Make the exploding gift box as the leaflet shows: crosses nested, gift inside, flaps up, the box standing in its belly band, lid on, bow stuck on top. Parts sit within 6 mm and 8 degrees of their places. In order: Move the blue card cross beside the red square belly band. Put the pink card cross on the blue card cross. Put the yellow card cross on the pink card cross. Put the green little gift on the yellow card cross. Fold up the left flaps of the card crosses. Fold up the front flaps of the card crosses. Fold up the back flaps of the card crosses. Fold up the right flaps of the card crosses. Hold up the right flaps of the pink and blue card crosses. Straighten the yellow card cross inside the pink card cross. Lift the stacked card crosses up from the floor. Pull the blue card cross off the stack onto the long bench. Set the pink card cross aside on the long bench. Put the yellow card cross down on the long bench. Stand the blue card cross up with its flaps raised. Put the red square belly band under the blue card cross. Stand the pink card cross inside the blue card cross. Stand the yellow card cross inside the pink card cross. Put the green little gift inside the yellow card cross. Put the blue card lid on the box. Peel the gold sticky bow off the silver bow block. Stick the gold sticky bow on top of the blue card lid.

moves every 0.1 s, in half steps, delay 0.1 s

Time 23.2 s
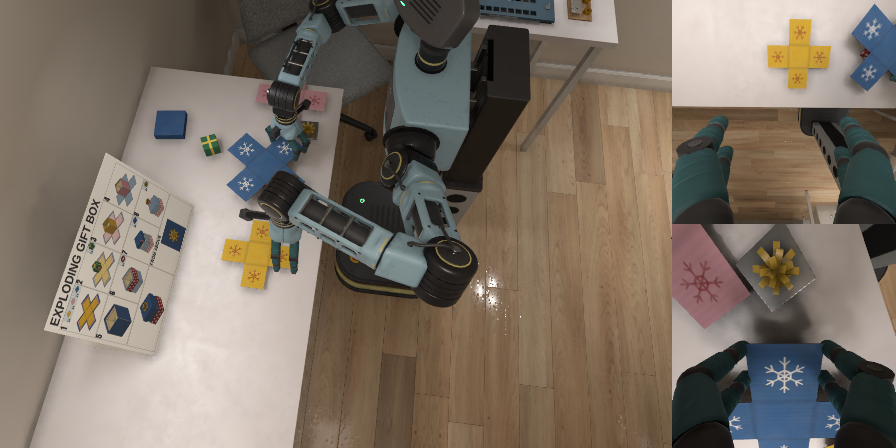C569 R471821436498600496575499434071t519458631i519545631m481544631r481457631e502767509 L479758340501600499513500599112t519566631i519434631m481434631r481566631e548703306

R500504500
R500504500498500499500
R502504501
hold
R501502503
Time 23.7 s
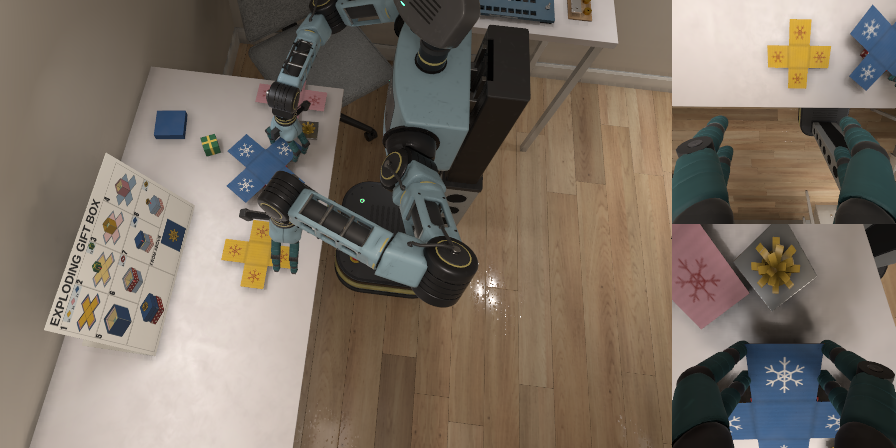C569 R471822436498600496575498434071t519458631i519545631m481544631r481457631e502768509 L479758340501600499513500599112t519566631i519434631m481434631r481566631e548703306

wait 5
R503500502
hold
hold
R502500501
hold
hold
hold
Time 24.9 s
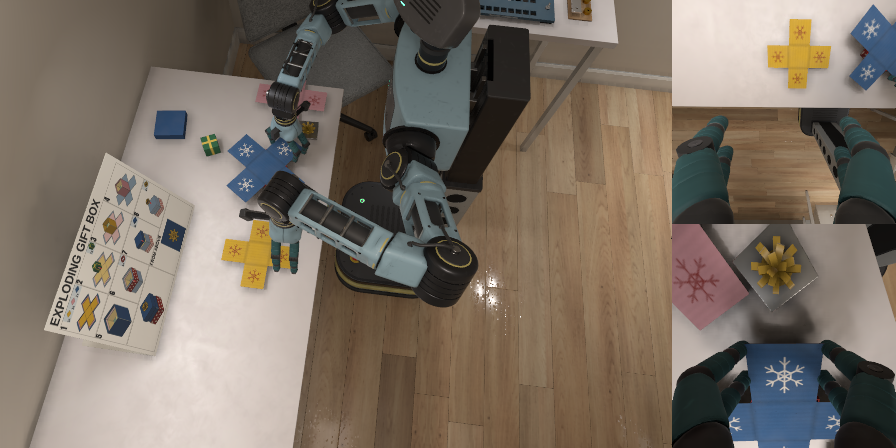C569 R471823436499600496575498434071t519458631i519545631m481544631r481457631e503768509 L479758340501600499513500599112t519566631i519434631m481434631r481566631e548703306

hold
R504498501
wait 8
Rt500505500i500491500m500491500r500508500
Rt500501500i500499500m500499500r500501500
Rt500498500i500502500m500502500r500498500
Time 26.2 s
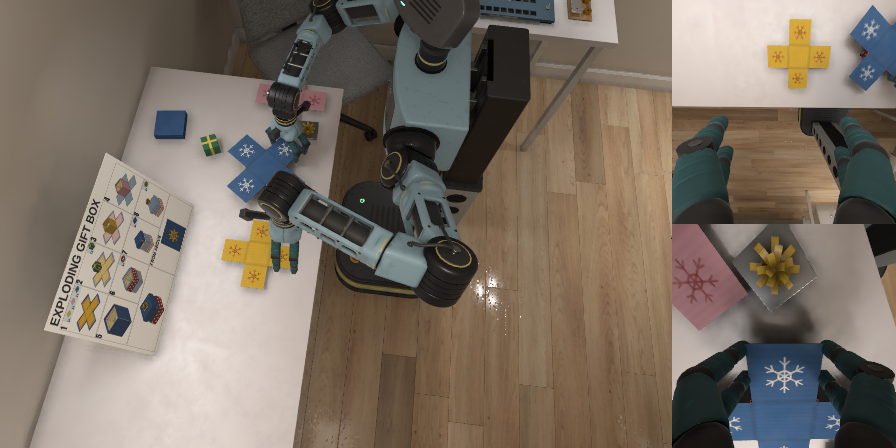C569 R471823436499600496575498434071t519457631i519545631m481544631r481457631e503768509 L479758340501600499513500599112t519566631i519434631m481434631r481566631e548703306

Rt500496500i500504500m500504500r500496500
Rt500489500i500510500m500510500r500490500
Rt500489500i500510500m500510500r500490500
Rt500493500i500505500m500505500r500494500
Rt500499500
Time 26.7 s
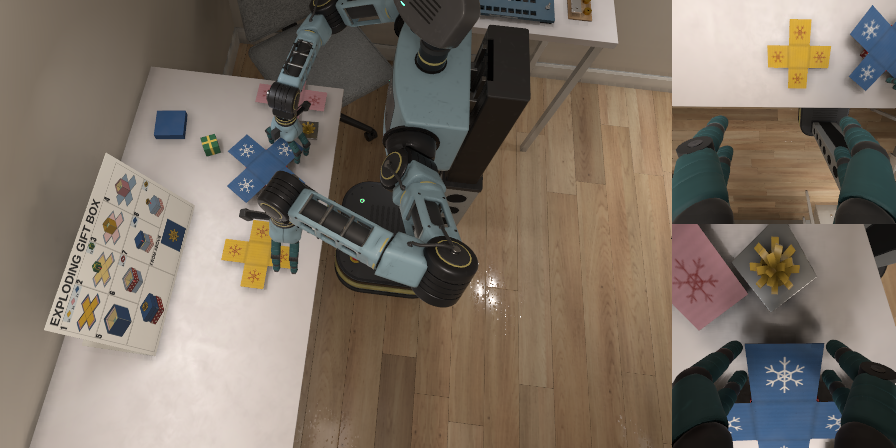C569 R471823436499600496575498434090t519447631i519554631m481553631r481448631e503768509 L479758340501600499513500599112t519566631i519434631m481434631r481566631e548703306

Ri500499500
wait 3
R502486501
R502470501
R502448504
R502438511500498500500
R504448531502492501500
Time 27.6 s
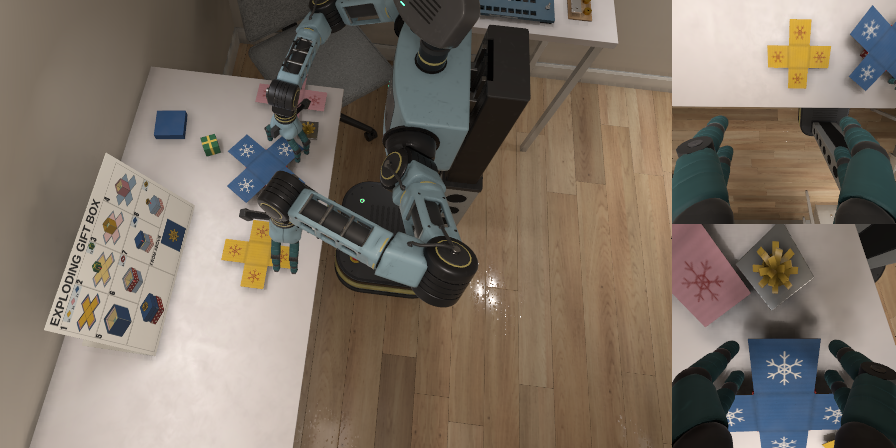C569 R471819436498600496575498434092t519446631i519554631m481554631r481446631e502767509 L479758340501600499513500599112t519566631i519434631m481434631r481566631e548703306

R506464552502486501500
R508482572503480499500
R508492582501478498500
R507498588503476499500
R508502589503476499500
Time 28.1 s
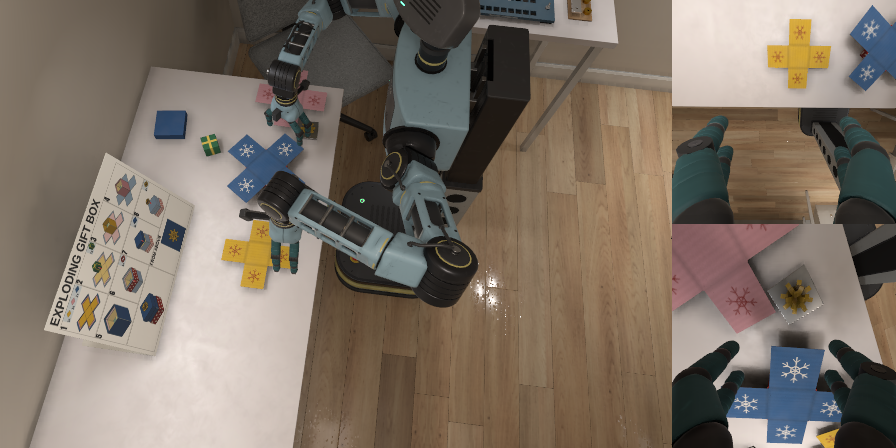C569 R472812446498600496581499442092t519446631i519554631m481554631r481446631e504763518 L479758340501600500513500599112t519566631i519434631m481434631r481566631e548703306

R508502589503476499500
R506500590503476499500
R506500590503476499500
R506498590503476499500
R507498588503476499500
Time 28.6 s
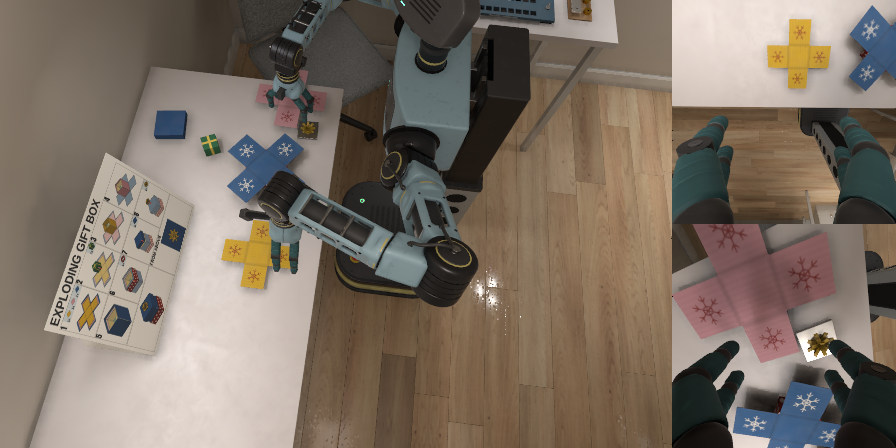C569 R473812464499600497590500456092t519446631i519554631m481554631r481446631e513759531 L479758340501600500513500599112t519566631i519434631m481434631r481566631e548703306

R507498588503476499500
R507498588503476499500
R508500589503476499500e549468542
R508500589504476501500
R507504588504478501500
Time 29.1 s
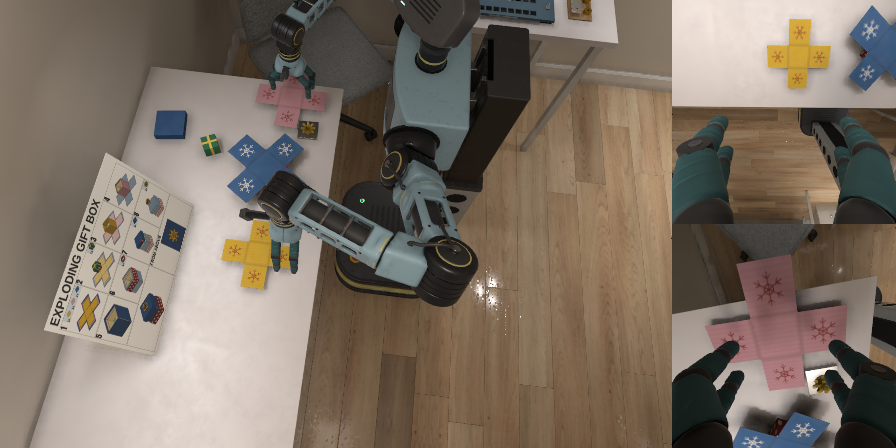C569 R474812482499600499596500473092t519446631i519554631m481554631r481446631e524754541 L479758341501600500513500599112t519566631i519434631m481434631r481566631e548704306

R503518579503482499500
R503536569503486499500
R504548553
R503550540
R503542528
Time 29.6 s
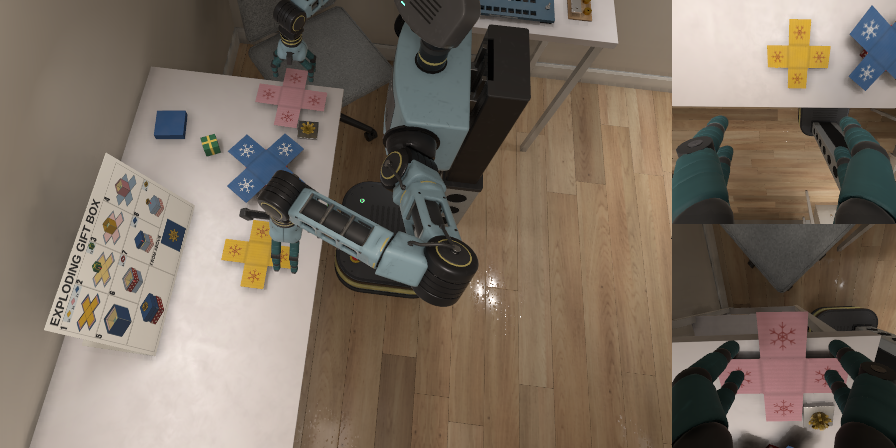C569 R475817497500600500599500485092t519446631i519554631m481554631r481446631e533751547 L479757341501600499513500599112t519566631i519434631m481434631r481566631e548704306

R502530518
R502518511
hold
R502502501
hold
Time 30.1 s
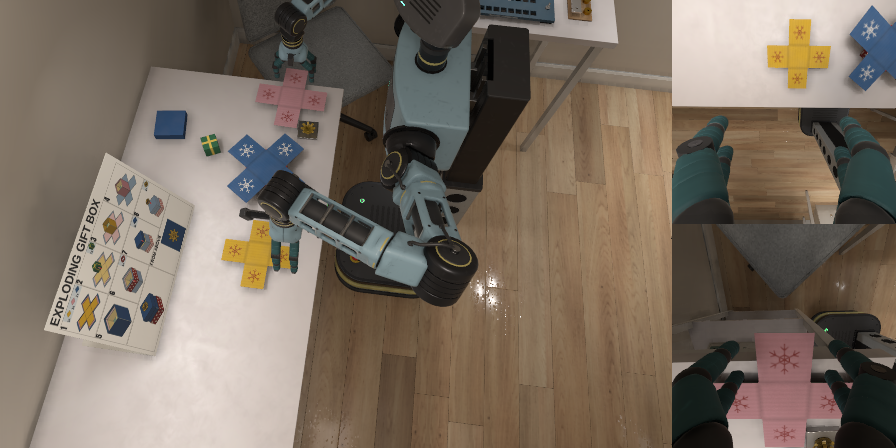C569 R475823501500600501599500485092t519446631i519554631m481554631r481446631e535752547 L479757341501600499513501599112t519566631i519434631m481434631r481566631e548704306

hold
hold
hold
R501500498
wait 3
R500504500t500505500i500495500m500495500r500505500
R502508501
R503512499t500502500i500497500m500498500r500502500
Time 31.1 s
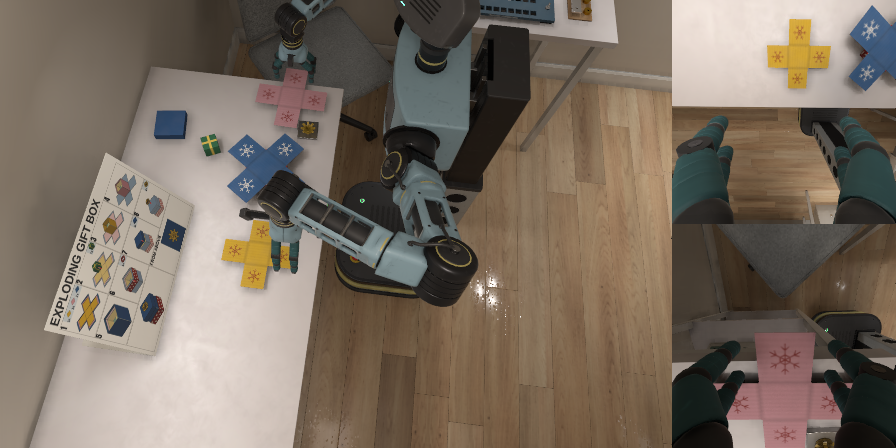C569 R475823501500600501599500485088t519448631i519552631m481552631r481448631e534752547 L479758341501600499513501599112t519566631i519434631m481434631r481566631e548704306

R503514499t500506501i500491501m500491501r500508501
R503514499t500501500i500498500m500499500r500501500
R502514501
R502510501
Rm500501500
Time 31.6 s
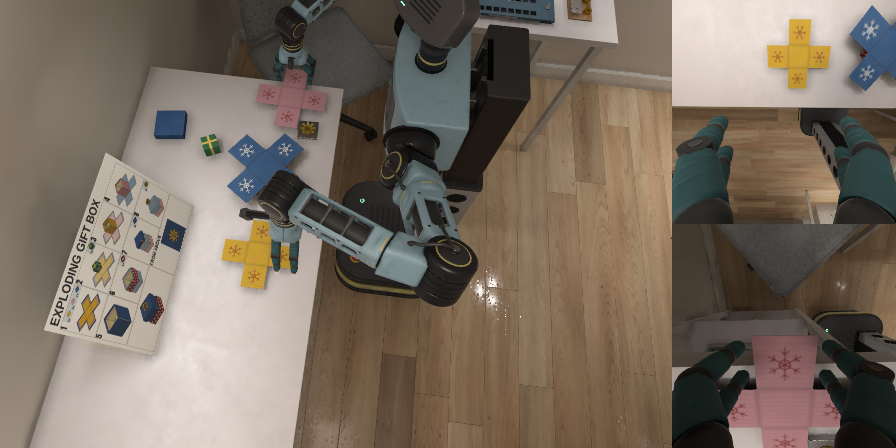C569 R475826501500600501599500485080t519451631i519548631m481548631r481452631e534753546 L479758341501600499513501599112t519566631i519434631m481434631r481566631e548704306

Ri500501500
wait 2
Rt500505500i500495500m500496500r500505500
hold
Rt500505500i500495500m500496500
Rt500505500i500495500m500496500r500505500
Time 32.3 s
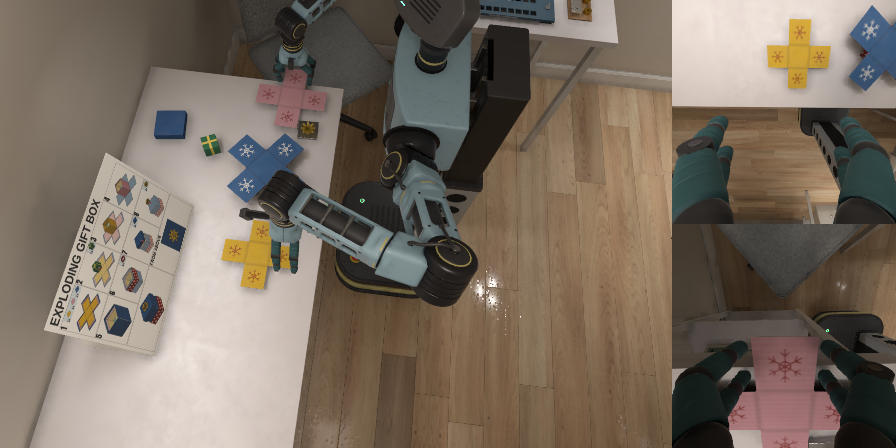C569 R475827501500600501599500485074t519455631i519545631m481546631r481455631e534753546 L479758341501600499513501599112t519566631i519434631m481434631r481566631e548704306

Rt500505500i500495500m500496500r500505500
Rt500505500i500495500m500496500r500505500
Rt500501500i500499500m500496500r500505500
Rm500495500r500501500
Rt500503500i500495500m500496500r500504500
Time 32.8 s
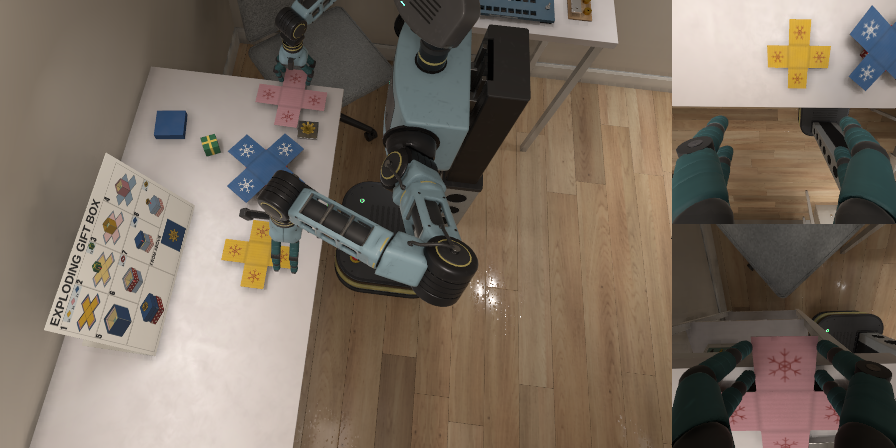C569 R475827501500600501599500485066t519460631i519542631m481542631r481459631e534753546 L479758341501600499513501599112t519566631i519434631m481434631r481566631e548704306

Rt500507500i500490500m500491500r500509500
hold
Rt500507499i500491499m500491499r500510499
Rt500507499i500491499m500491499r500509499
Rt500505500i500495500m500495500r500505500
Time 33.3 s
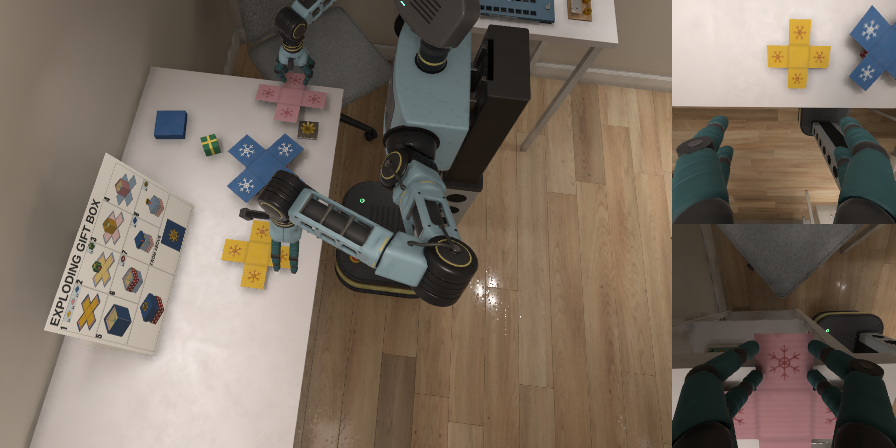C569 R475827501500600501599500485047t519468630i519531631m481533631r481469631e534753546 L479758341501600499513501599112t519566631i519434631m481434631r481566631e548704306

Rt500504501i500496501m500499500r500500501
Rt500504501i500496501m500499500r500501500
Rt500504501i500496501m500500499r500500499
Rt500505500i500495500m500500499
Rt500505500i500494500m500499500
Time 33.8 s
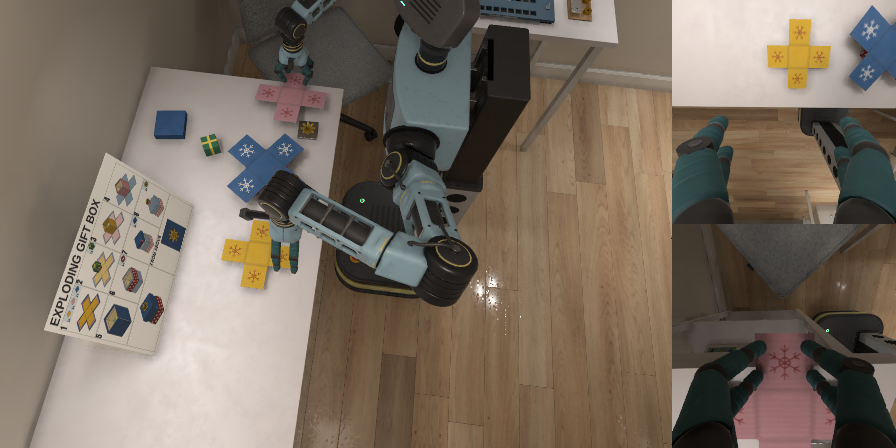C569 R475827501500600501599500485033t519475631i519524632m481533631r481468631e534753546 L479758341501600499513501599112t519566631i519434631m481434631r481566631e548704306

Rt500506499i500494499m500500501
Rt500506500i500494500
Rt500505500i500494500r500500501
Rt500504500i500495500
Rt500505500i500495500
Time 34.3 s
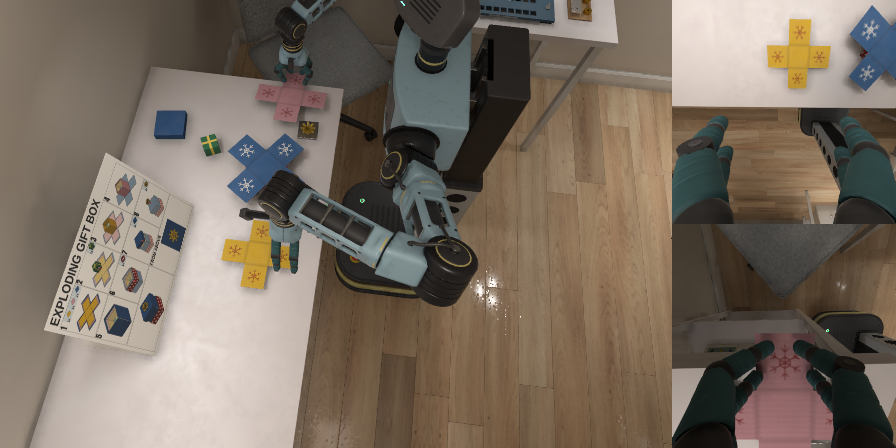C569 R475827501500600501599500485017t519483631i519516631m481533632r481468631e534753546 L479758341501600499513501599112t519566631i519434631m481434631r481566631e548704306

Rt500505500i500495500
Rt500505500i500495500
Rt500505500i500495500
Rt500505500i500495500
Rt500505500i500495500
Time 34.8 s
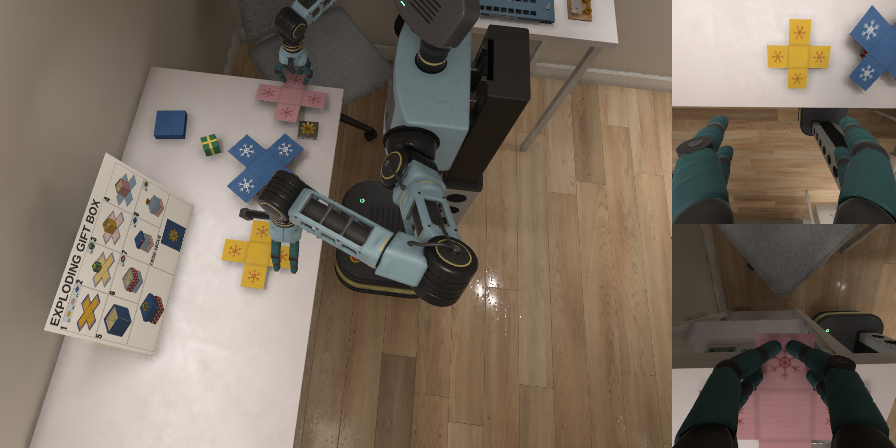C569 R475827501500600501599500485002t519491631i519509631m481533632r481468631e534753546 L479758341501600499513501599112t519566631i519434631m481434631r481566631e548704306

Rt500501499i500498499m500498499r500503499
Rt500504498i500493497m500491498r500509498
Rt500503500i500497500m500499500r500502500
Rt500503499i500495498m500494499r500506499
Rt500505497i500491496m500490498r500510498
Rt500505497
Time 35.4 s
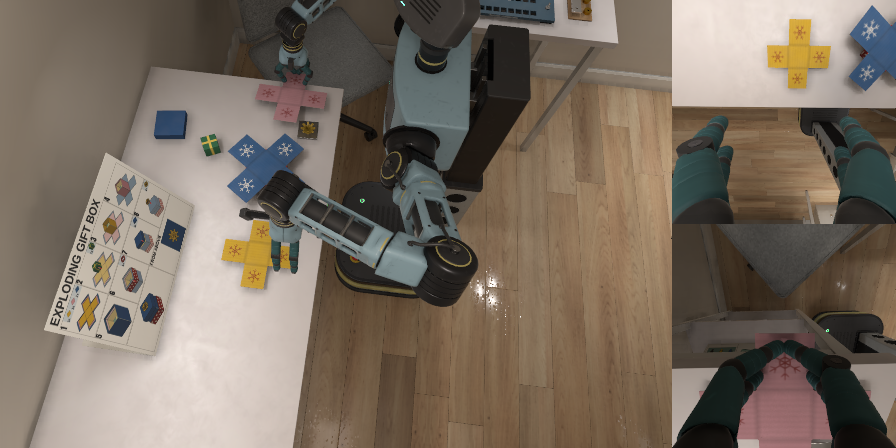C569 R475827501500600501599500485000t519494630i519506631m481533631r481469631e534753546 L479758341501600499513501599112t519566631i519434631m481434631r481566631e548704306

Rt500505498
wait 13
Rt500499499i500498498m500493499r500506499
Rt500481503i500518503m500503501r500496501
Rt500463501i500538501m500514500r500485500
Rt500461500i500542500m500517500r500482500
Rr500485499
hold
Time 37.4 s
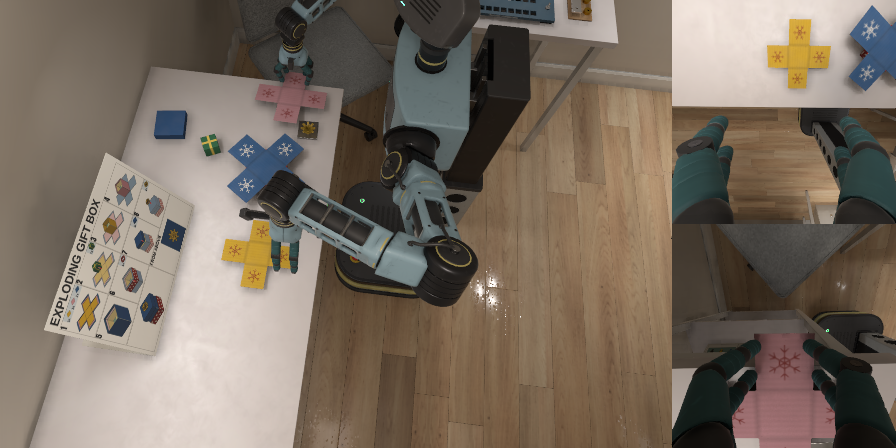C569 R475827501500600501599500485057t519462633i519535633m481543632r481458632e534753546 L479758341501600499513501599112t519566631i519434631m481434631r481566631e548704306

hold
hold
Rt500499500
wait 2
R502500501
R501502503
R502502504
R502502504
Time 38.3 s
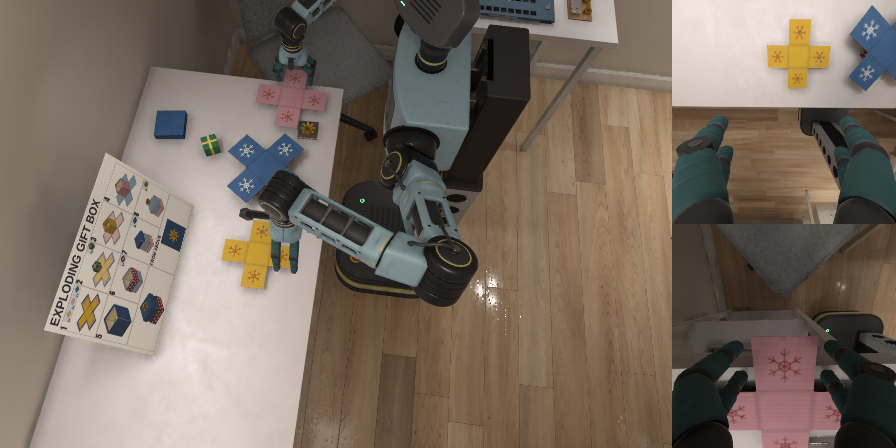C569 R475827501500600501599500485084t519450631i519550631m481550631r481450631e534753546 L479758341501600499513501599112t519566631i519434631m481434631r481566631e548704306

R502502504
R503502502
R503502502
hold
hold
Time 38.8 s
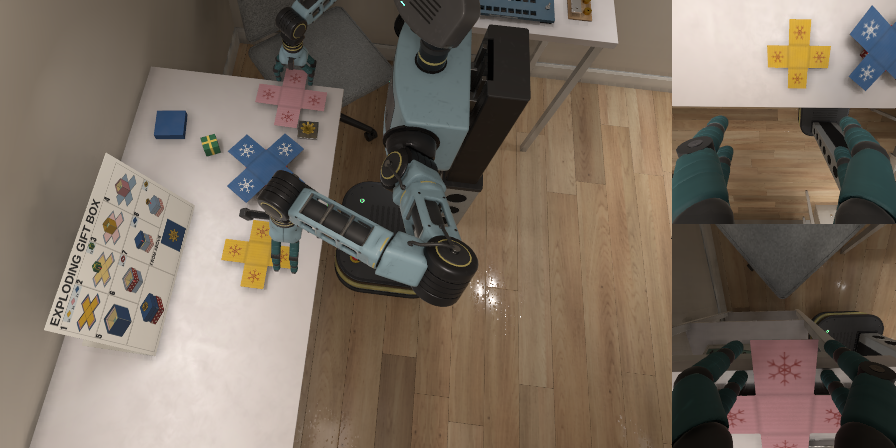C569 R475828502500600501599500485084t519450631i519550631m481550631r481450631e534753547 L479758341501600499513501599112t519566631i519434631m481434631r481566631e548704306

hold
Rt500511500i500488500m500488500r500512500
hold
Rt500500499i500498500m500499500r500502500
Rt500503500i500494500m500494500r500507500
Rt500506500i500490500m500490500r500511500
Rt500508500i500489499m500489499
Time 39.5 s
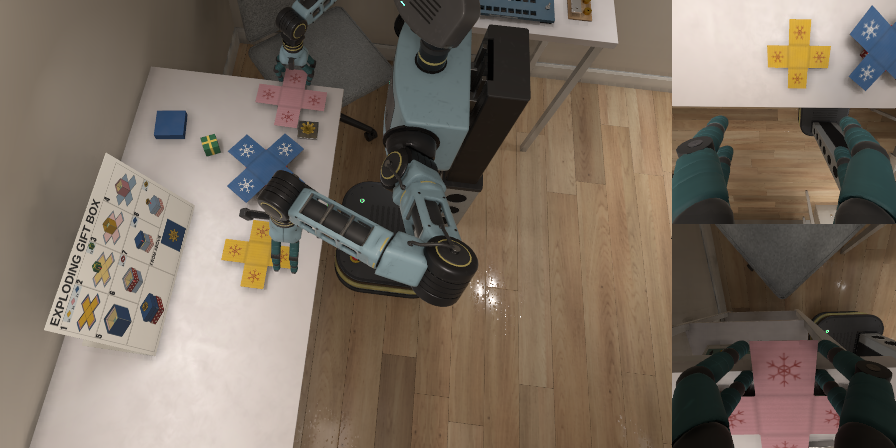C569 R475828502500600501599500485070t519456631i519543631m481543631r481458631e534753547 L479758341501600499513501599112t519566631i519434631m481434631r481566631e548704306

Ri500490499m500489499r500511499
Ri500490499r500511499
hold
hold
R500488500
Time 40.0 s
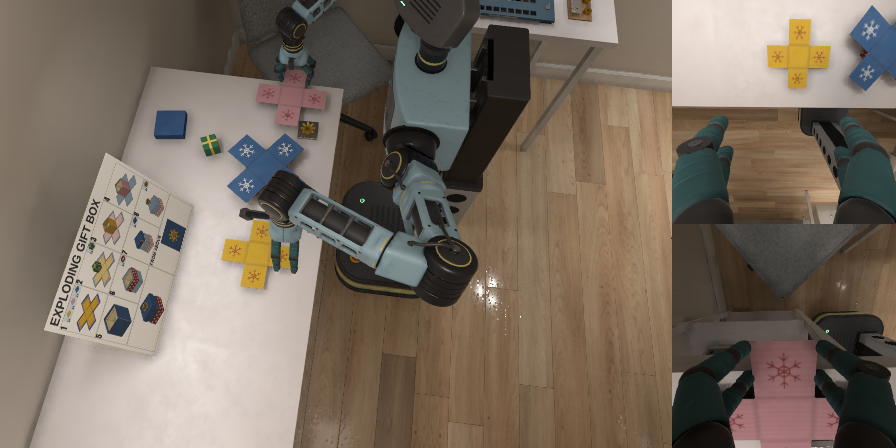C569 R475828502500600501599500485065t519459631i519540631m481540631r481460631e534753547 L479758341501600499513501599112t519566631i519434631m481434631r481566631e548704306

R500476500
R500458500
R503448499
R503444495500502500500
R502448487500504500500
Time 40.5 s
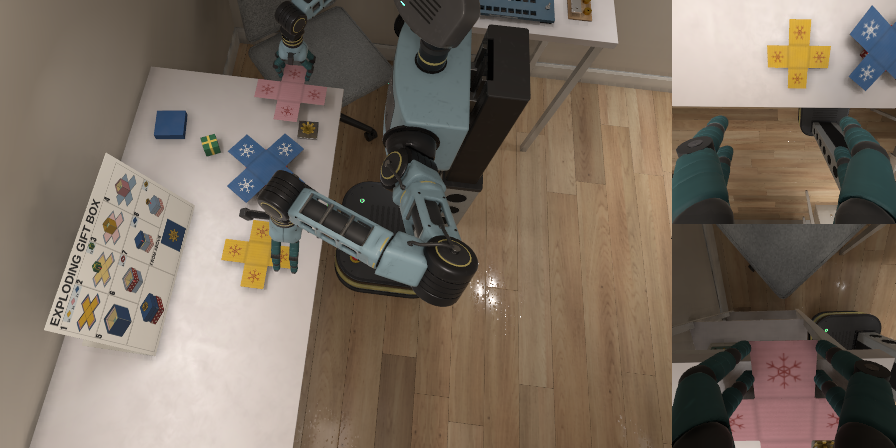C569 R475821502499600501599501485065t519459631i519540631m481540631r481460631e535751547 L479758341501600499513501599112t519566631i519434631m481434631r481566631e548704306

R503462471500510500500
R502476456500516500500
R500486445500520500500
R499490440500522500500
R500494435498524499500
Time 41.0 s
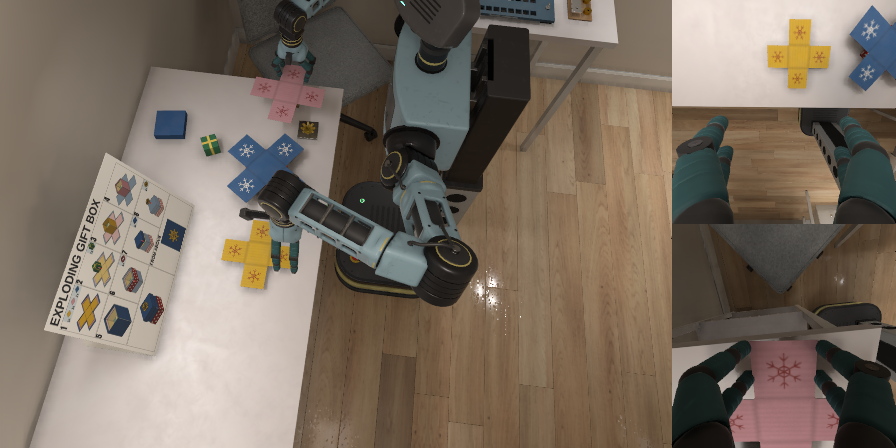C569 R475815495499600501597501476065t519459631i519540631m481540631r481460631e532751546 L479757341501600499513501599112t519566631i519434631m481434631r481566631e548704306

R500496435498524499500
R500496435498524499500
R501496436500522500500
R500494435499522502500
R501494436499522502500
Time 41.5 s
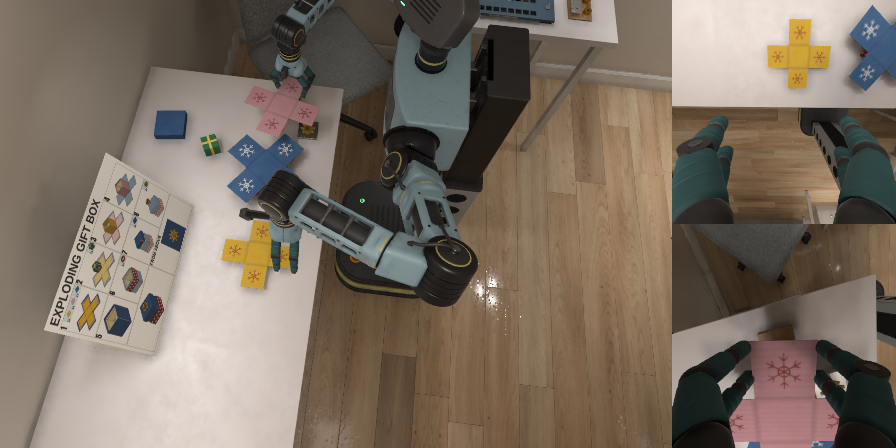C569 R474814481500600501592500460065t519459631i519540631m481540631r481460631e524755541 L479758341501600499513501599112t519566631i519434631m481434631r481566631e548704306

R501494441497522501500
R501494448498520499500
R500496460498514499500
R501498469500510500500
hold
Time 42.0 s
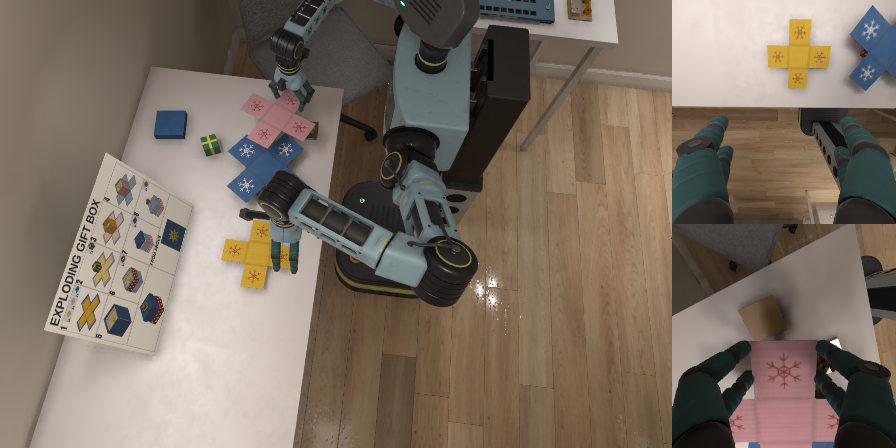C569 R474813470500600500585500448065t519459631i519540631m481540631r481460631e517758535 L479758340501600499513501599112t519566631i519434631m481434631r481566631e548704306

R503500492
hold
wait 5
R502500504
hold
hold
